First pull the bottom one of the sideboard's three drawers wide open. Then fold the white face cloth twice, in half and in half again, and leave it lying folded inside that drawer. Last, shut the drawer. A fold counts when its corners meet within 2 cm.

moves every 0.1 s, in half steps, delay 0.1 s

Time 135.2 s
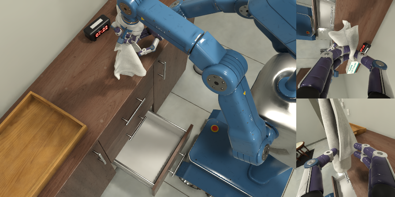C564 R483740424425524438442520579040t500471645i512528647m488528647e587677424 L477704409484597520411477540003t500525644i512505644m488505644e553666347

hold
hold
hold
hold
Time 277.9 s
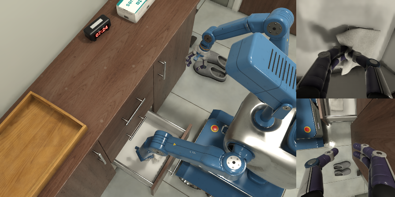C564 R555835463475596488418486556036t500473645i512526647m488526646e629727441 L494950372516595526552470580000t500514645i512498647m488498646e510817347

L504494500
hold
hold
hold
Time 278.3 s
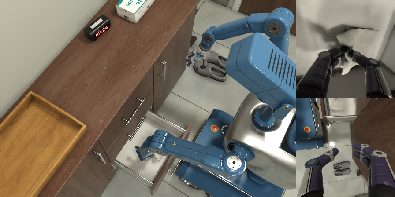C564 R555835463475596488418486556036t500473645i512526647m488526646e629727441 L494949372516595526552470580000t500514645i512498647m488498646e510816347

hold
L508488503
L512480510500502500500
L515472516
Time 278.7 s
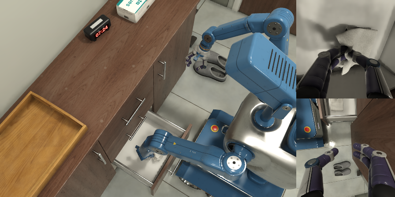C564 R555835463475596488418486556036t500473645i512526647m488526646e629727441 L495948374516595525552470580000t500514645i512498647m488498646e510814348

L517470517500502500500
L519468523500504500500
L522468524501504497500
L524470525501504497500
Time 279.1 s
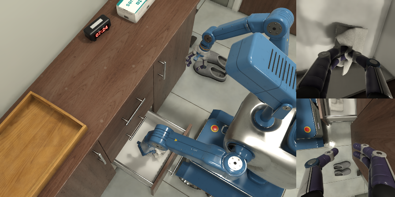C564 R555835463475596488418486556036t500473645i512526647m488526646e629727441 L497942378517595525554470579000t500514645i512498647m488498646e511809351

L528474528500504500500
L529474532500506500500
L530478534502506499500
L530482534502504499500
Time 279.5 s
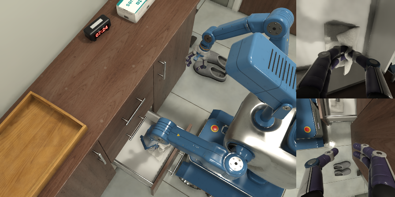C564 R555835463475596488418486556036t500473645i512526647m488526646e629727441 L502937384518595524556470577000t500514645i512498647m488499646e513803356

L532486533500504500500
L528496530500504500500
L525506527
L512518508
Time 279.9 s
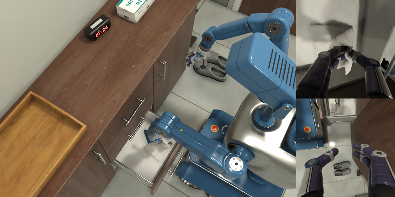C564 R555835463475596488418486556036t500473645i512526647m488526646e629727441 L508936391519596523559470575000t500514645i512498647m488499646e518801363

L499524492502500499500
L492526479
L489524476
L489522476
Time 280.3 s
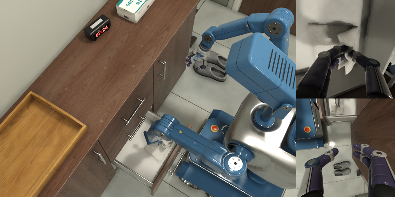C564 R555835463475596488418486556036t500473645i512526647m488526646e629727441 L507941390520595523558470575000t500514645i512498646m488499646e517807362

L490520478
L490520478501500502500
L490518480
L494514483
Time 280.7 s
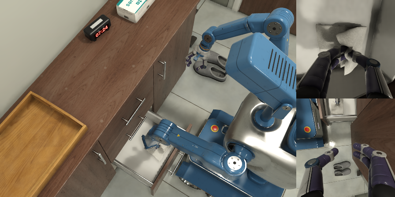C564 R555835463475596488418486556036t500473645i512526647m488526646e629727441 L503947386519595523559470575000t500514645i512498646m488499646e515812358

L494510485
L498504490
L502500495
hold
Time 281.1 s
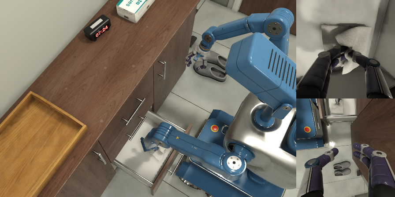C564 R555835463475596488418486556036t500473645i512526647m488526646e629727441 L502949383519595524559470575000t500514645i512498646m488499646e515815356

hold
hold
L500496494
L495496487
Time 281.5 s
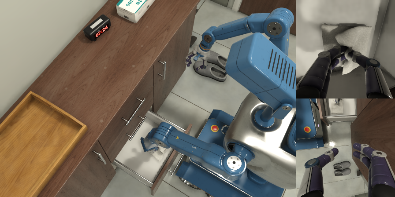C564 R555835463475596488418486556036t500473645i512526647m488526646e629727441 L502949383519595523559470575000t500514645i512498646m488499646e515816356

L494496483
L495496482
L498496488
hold
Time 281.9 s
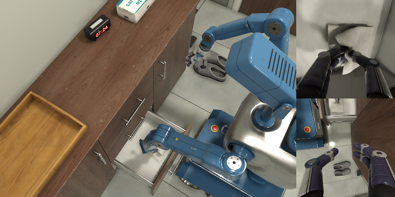C564 R555835463475596488418486556036t500473645i512526647m488526646e629727441 L500949380519595524558470575000t500514645i512498646m488499646e513815354

hold
hold
L502498495500502500500
L499500492500504500500
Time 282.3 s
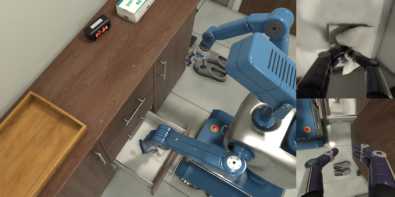C564 R555835463475596488418486556036t500473645i512526647m488526646e629727441 L500949380519595523559470575000t500514645i512498646m488499646e513815353

L498500490499506503500
L498500490499506503500
L499498492501504502500
L499498492500504500500
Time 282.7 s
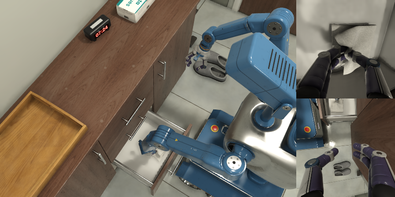C564 R555835463475596488418486556036t500473645i512526647m488526646e629727441 L498950378519596522562471573000t500514645i512498647m488499646e513816353

L500498494
hold
hold
hold
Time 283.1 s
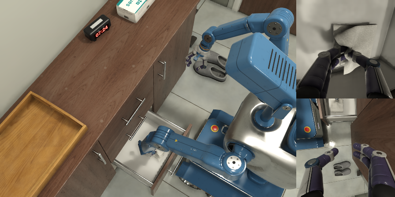C564 R555835463475596488418486556036t500473645i512526647m488526646e629727441 L498950377519596521563471572000t500514645i512498647m488499646e513817352

hold
hold
L504496499501502502500
hold
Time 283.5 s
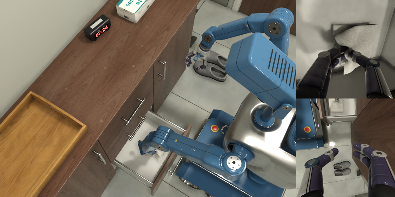C564 R555835463475596488418486556036t500473645i512526647m488526646e629727441 L498950377519596521563471572000t500514645i512498647m488499646e513817352

hold
Lt500484493i500512494m500510495
L502498495t500491496i500503497m500501498
L500496494t500505499i500486500m500485500
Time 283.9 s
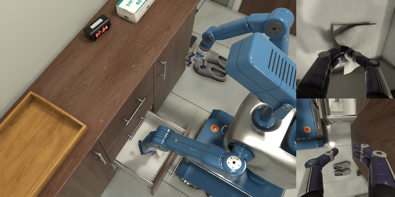C564 R555835463475596488418486556036t500473645i512526647m488526646e629727441 L498950377519596521564472572000t500514645i512498647m488499646e513816352

L500496494498498501500t500515500i500478500m500474501
L500496494t500518501i500478500m500474501
L500496496499500503500t500512501i500483500m500483500
L498494494i500491500m500493500
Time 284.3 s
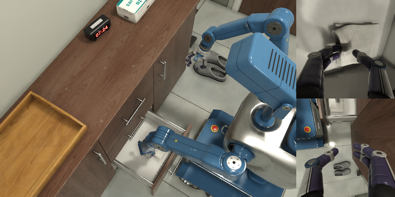C564 R555835463475596488418486556036t500473645i512526647m488526646e629727441 L497950376518596520563473573035t500528645i512477646m488475647e513816352

hold
L500496494499500503500
L500496494
L500494494
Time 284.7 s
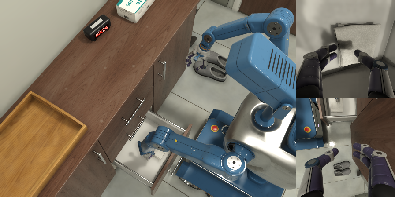C564 R555835463475596488418486556036t500473645i512526647m488526646e629727441 L496950375517597519564475573042t500530645i512471646m488471647e512816351

L500496494498500501500
L500496494
L500496496499500503500
L500494496499500503500
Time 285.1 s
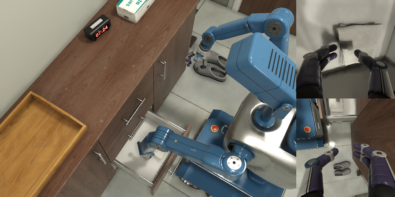C564 R555835463475596488418486556036t500473645i512526647m488526646e629727441 L495949374516597518564476573042t500530645i512471646m488471647e512815351

L500492496
L500486494
L499480492
L496474489
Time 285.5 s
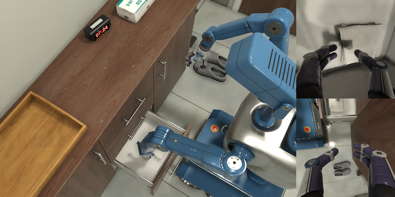C564 R555835463475596488418486556036t500473645i512526647m488526646e629727441 L495947373516597517564477573042t500530645i512471646m488471647e512814351

L494470485
L494472485
L497478486
hold
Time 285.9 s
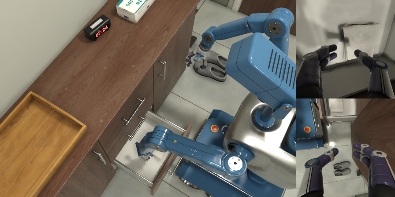C564 R555835463475596488418486556036t500473645i512526647m488526646e629727441 L493942371515597517564477573042t500530645i512471646m488471647e510808349

hold
hold
hold
L507486495501514504500t500488500i500511500m500512500
L512474491501528508500
